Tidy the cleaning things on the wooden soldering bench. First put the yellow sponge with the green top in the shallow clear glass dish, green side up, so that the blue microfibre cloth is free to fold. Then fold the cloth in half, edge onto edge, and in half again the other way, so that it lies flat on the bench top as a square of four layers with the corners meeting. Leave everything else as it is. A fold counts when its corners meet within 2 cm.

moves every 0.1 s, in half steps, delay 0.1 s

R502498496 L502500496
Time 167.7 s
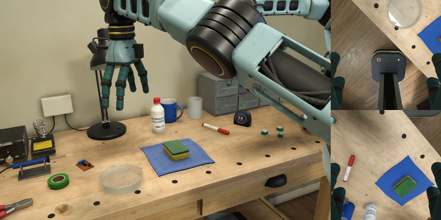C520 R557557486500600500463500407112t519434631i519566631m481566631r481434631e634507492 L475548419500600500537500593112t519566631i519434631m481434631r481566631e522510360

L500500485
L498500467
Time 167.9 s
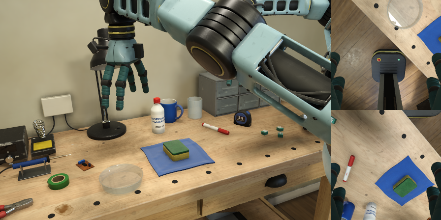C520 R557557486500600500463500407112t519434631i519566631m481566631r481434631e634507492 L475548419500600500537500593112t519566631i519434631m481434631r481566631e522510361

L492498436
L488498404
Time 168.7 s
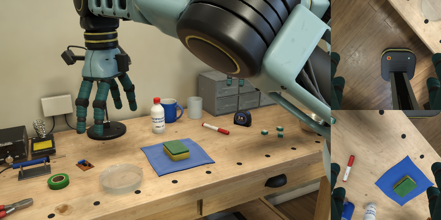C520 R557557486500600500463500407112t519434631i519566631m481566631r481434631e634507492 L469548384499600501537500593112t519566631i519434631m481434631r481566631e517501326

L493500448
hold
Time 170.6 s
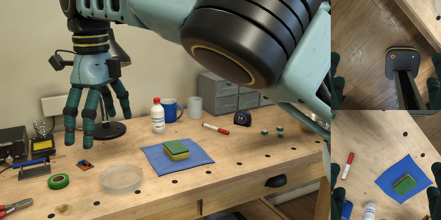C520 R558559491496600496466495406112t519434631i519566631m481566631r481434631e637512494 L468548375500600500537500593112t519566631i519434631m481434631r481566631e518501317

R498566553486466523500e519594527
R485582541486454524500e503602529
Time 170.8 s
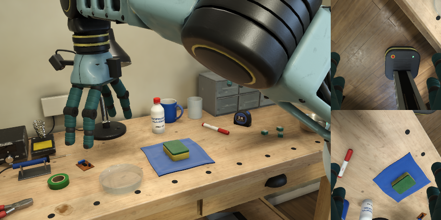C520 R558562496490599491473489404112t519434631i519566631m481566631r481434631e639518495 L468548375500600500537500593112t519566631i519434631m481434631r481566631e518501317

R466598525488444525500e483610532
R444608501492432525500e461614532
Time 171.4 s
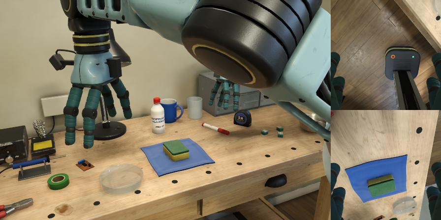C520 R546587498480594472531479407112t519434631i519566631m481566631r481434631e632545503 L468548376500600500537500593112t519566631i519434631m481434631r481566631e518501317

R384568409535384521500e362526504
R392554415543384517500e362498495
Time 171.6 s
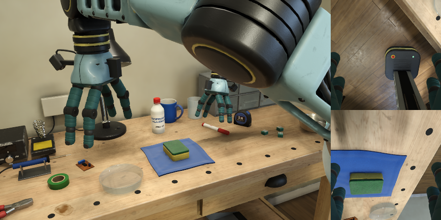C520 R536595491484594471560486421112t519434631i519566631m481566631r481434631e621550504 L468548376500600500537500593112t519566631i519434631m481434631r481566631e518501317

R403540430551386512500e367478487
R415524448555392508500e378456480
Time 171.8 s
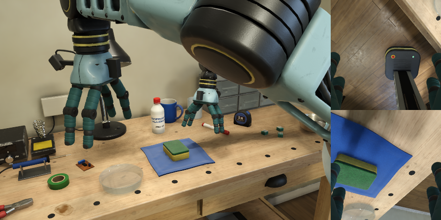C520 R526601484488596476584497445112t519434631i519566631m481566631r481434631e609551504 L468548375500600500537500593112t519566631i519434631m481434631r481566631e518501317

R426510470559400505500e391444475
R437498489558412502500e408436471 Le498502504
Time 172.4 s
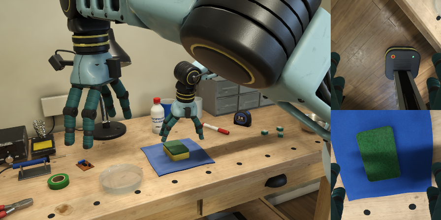C520 R509603479491598515597505524112t519434631i519566631m481566631r481434631e585538497 L468548375500600500537500593112t519566631i519434631m481434631r481566631e518500317

R489490511518482499500
hold
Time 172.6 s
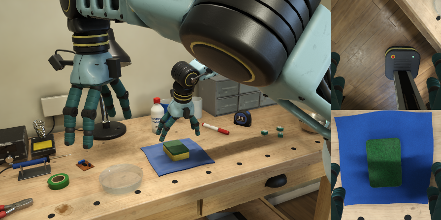C520 R506602481489596524593502536112t519434631i519566631m481566631r481434631e583535496 L468548375500600500537500593112t519566631i519434631m481434631r481566631e518500317

hold
hold
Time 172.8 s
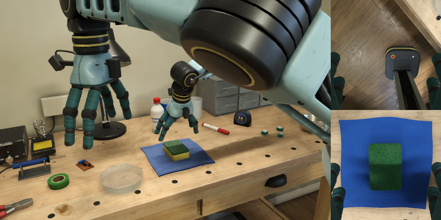C520 R506601482489596527592500539112t519434631i519566631m481566631r481434631e582533495 L468548375500600500537500593112t519566631i519434631m481434631r481566631e518501317

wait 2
R503498497
hold
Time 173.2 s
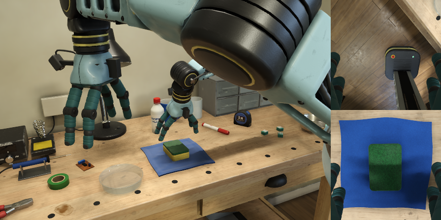C520 R506601482489596527592500539112t519434631i519566631m481566631r481434631e582533495 L468548375500600500537500593112t519566631i519434631m481434631r481566631e518501317

R503498497
hold
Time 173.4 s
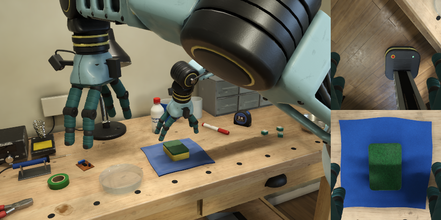C520 R506601481489596527592500539112t519434631i519566631m481566631r481434631e582533495 L468548375500600500537500593112t519566631i519434631m481434631r481566631e518501317

hold
R503514499t500511500i500489500m500490500r500510500
R500532500t500512500i500488500m500488500r500512500
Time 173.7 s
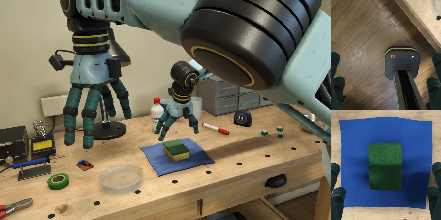C520 R506601481489596527592500539112t519434631i519566631m481566631r481434631e582533495 L468548375500600500537500593112t519566631i519434631m481434631r481566631e518501317

R498550504502498501500t500511500i500489500m500489500r500511500
R498560506t500510499i500490499m500490499r500510499
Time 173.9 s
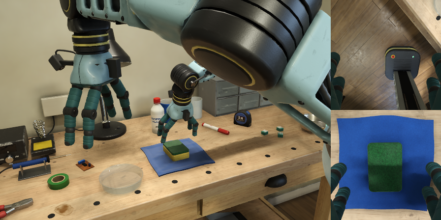C520 R506604481489596527592500539096t519444631i519557632m481557632r481443632e582534495 L468548375500600500537500593112t519566631i519434631m481434631r481566631e518501317

R498560510t500502500i500497500m500497500r500503500
R498556510t500506501i500491501m500491501r500509501
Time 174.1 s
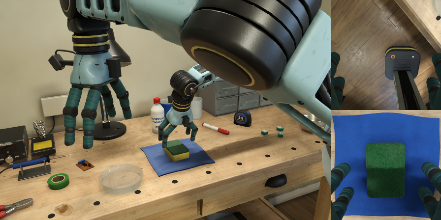C520 R505610482489595527592500539086t519449631i519552631m481552631r481448631e581536495 L468548375500600500537500593112t519566631i519434631m481434631r481566631e518501317

R498550510t500501500i500499500m500499500r500501500
R498542510t500506500i500493500m500493500r500507500
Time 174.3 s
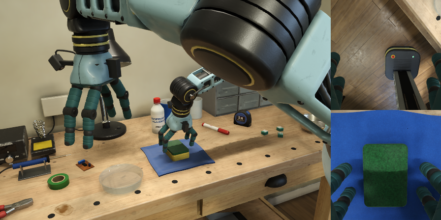C520 R505614483489595528592499539083t519450632i519549632m481549632r481451632e580538494 L468548375500600500537500593112t519566631i519434631m481434631r481566631e518501317

R500528506t500501499i500500499m500500499r500500499
Rt500502500i500496500m500496500r500504500
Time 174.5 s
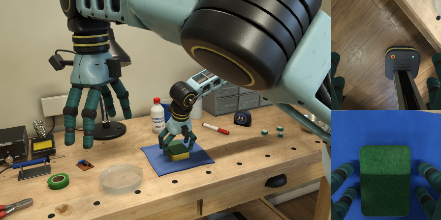C520 R505618484489595528592499539078t519453631i519547632m481547632r481453632e579540494 L468548375500600500537500593112t519566631i519434631m481434631r481566631e518501317

Rt500498500i500502500m500501500r500499500
Rt500506500i500495500m500495500r500505500
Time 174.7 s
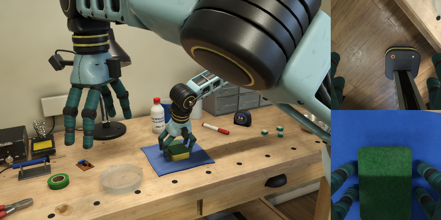C520 R504619484488595528592500539077t519453631i519546631m481546631r481454631e579541494 L468548375500600500537500593112t519566631i519434631m481434631r481566631e518501317

Rt500511500i500489500m500489500r500511500
Rt500511500
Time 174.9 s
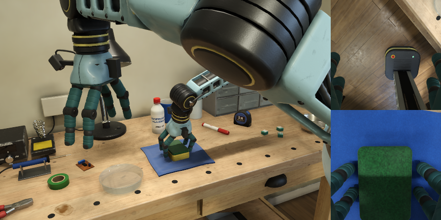C520 R505619484488595528592500540074t519455631i519545631m481545631r481455631e579541494 L468548375500600500537500593112t519566631i519434631m481434631r481566631e518501317

Rt500501500i500499500m500499500r500501500
Rt500505499i500493499m500493499r500507499
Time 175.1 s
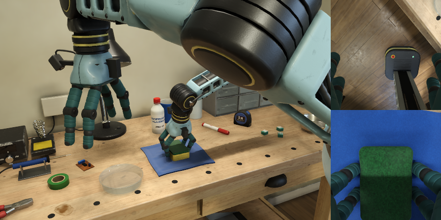C520 R504619484488595528592500540060t519462631i519539632m481539632r481461632e579541494 L468548375500600500537500593112t519566631i519434631m481434631r481566631e518501317

Rt500508499i500488499m500487499r500513499
Rt500510499i500486498m500486498r500514498
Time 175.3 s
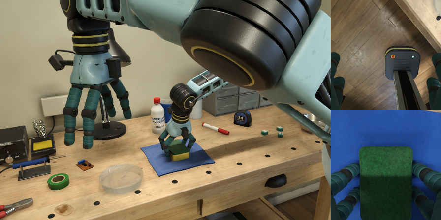C520 R504619484488595528592500540060t519462631i519538631m481539631r481461631e579541494 L468548375500600500537500593112t519566631i519434631m481434631r481566631e518501317

Rt500509499i500487498m500487498r500513498
Rt500508499i500489498m500488498r500512498
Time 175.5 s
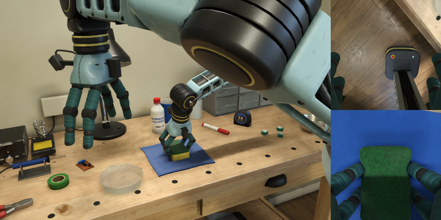C520 R504619484488595528592500539049t519467631i519533631m481533631r481467631e579541494 L468548375500600500537500593112t519566631i519434631m481434631r481566631e518501317

Ri500493499m500492499r500508499
Rt500504500i500495500m500494500r500506500
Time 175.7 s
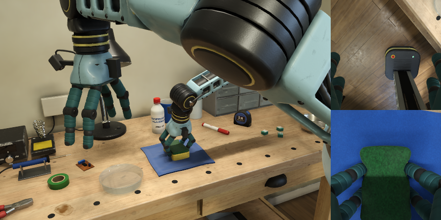C520 R504619484488595528592500539044t519470630i519530630m481531630r481469631e579541494 L468548375500600500537500593112t519566631i519434631m481434631r481566631e518501317

Ri500497500m500496500r500504500
Rt500502500i500498500m500497500r500503500
R500488500t500501500i500498500m500497500r500503500
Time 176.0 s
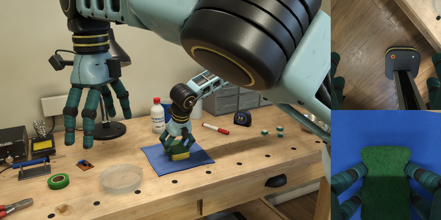C520 R504619484488595528592500539044t519470631i519531631m481531631r481468631e579541494 L468548375500600500537500593112t519566631i519434631m481434631r481566631e518501317

R500470500i500498500m500498500r500503500
R499442497i500498500r500503500
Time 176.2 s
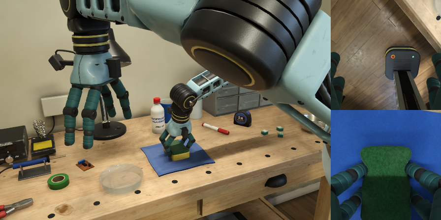C520 R504619484488595528592500540046t519470631i519532631m481532631r481468631e579541494 L468548375500600500537500593112t519566631i519434631m481434631r481566631e518501317

R495418491i500498500r500503500
R484410481500496500500
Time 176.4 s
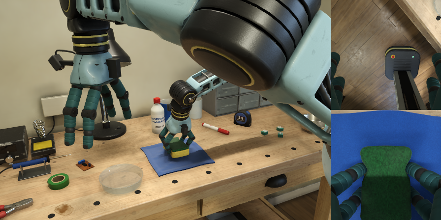C520 R504615484488595527592500540047t519469631i519532631m481533631r481467631e580540494 L468548375500600500537500593112t519566631i519434631m481434631r481566631e518501317

R470424468500486500500t500501500r500503499
R455448456500476500500
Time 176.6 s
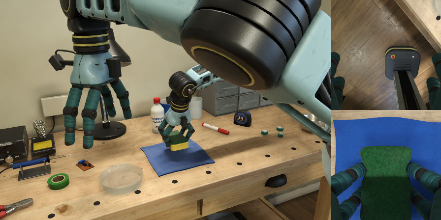C520 R503607483488595527592500540048t519469631i519533631m481534631r481467632e580537494 L468548375500600500537500593112t519566631i519434631m481434631r481566631e518501317

R445470445500466500500m500497499
R437484437500460500500i500497500e447496461
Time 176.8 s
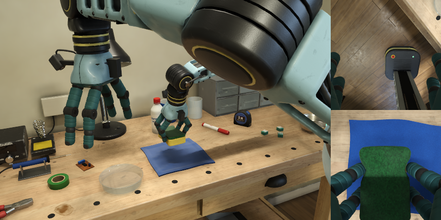C520 R500602480486595527589500545049t519468631i519533631m481534631r481466631e578535493 L468548375500600500537500593112t519566631i519434631m481434631r481566631e518501317

R429492430500456500500e442496452
R425496424499456502500
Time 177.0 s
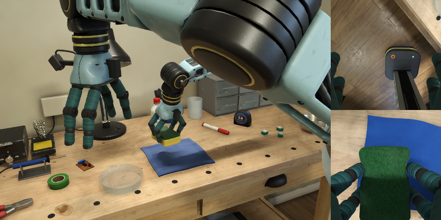C520 R494601475484596525584500555049t519468631i519533631m481534631r481466631e574535490 L468548375500600500537500593112t519566631i519434631m481434631r481566631e518501317

R422498422499456502500m500496500r500503500
R422498422499456502500
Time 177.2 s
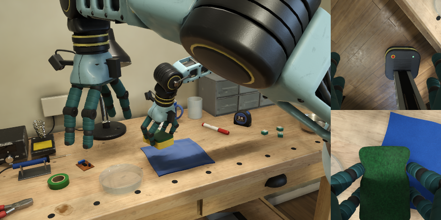C520 R488600469481596522576499565050t519468631i519534632m481535631r481466631e568534485 L468548375500600500537500593112t519566631i519434631m481434631r481566631e518501317

R422498422501456503500
R422498422501454503500
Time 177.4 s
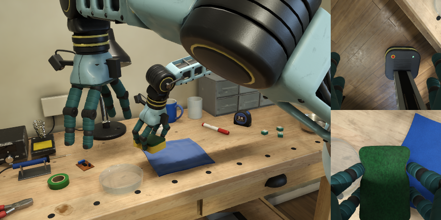C520 R481600462479596519567500575050t519468631i519534632m481535631r481466631e563535480 L468548375500600500537500593112t519566631i519434631m481434631r481566631e518501317

R423498423499454502500
R432506433499460502500
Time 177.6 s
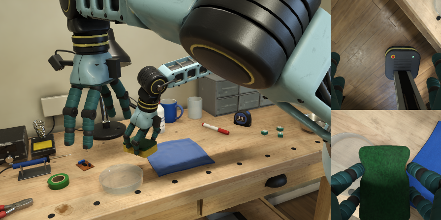C520 R474600455476596517556500583050t519468631i519534632m481535631r481465631e558537473 L468548375500600500537500593112t519566631i519434631m481434631r481566631e518501317

R445516445498468504500
R461530463500478504500
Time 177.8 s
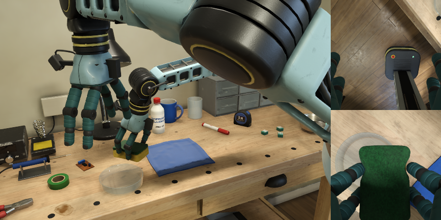C520 R468600449475596513545500589050t519468631i519534632m481535631r481465631e554538466 L468548375500600500537500593112t519566631i519434631m481434631r481566631e518501317

R479540478
R491538490
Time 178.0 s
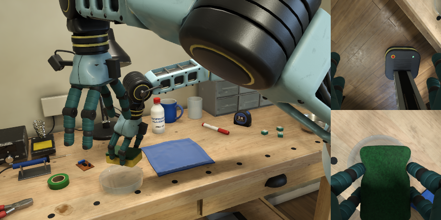C520 R464602445474596511538500592050t519468631i519534632m481535631r481465631e552541461 L468548375500600500537500593112t519566631i519434631m481434631r481566631e518501317

hold
hold
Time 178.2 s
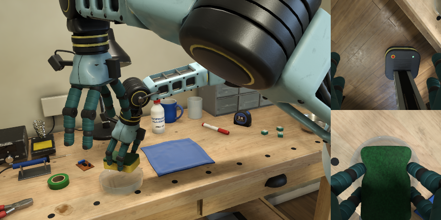C520 R462606443473596511536500593050t519468631i519534632m481535631r481465631e551543459 L468548375500600500537500593112t519566631i519434631m481434631r481566631e518501317

hold
R504500502
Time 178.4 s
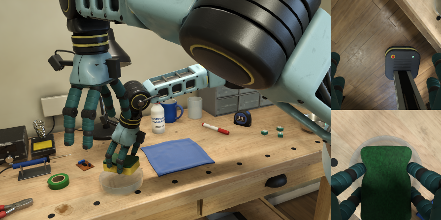C520 R462607443472595511536500593050t519468631i519534632m481535631r481465631e551544458 L468548375500600500537500593112t519566631i519434631m481434631r481566631e518501317

hold
R504502502
R502514501
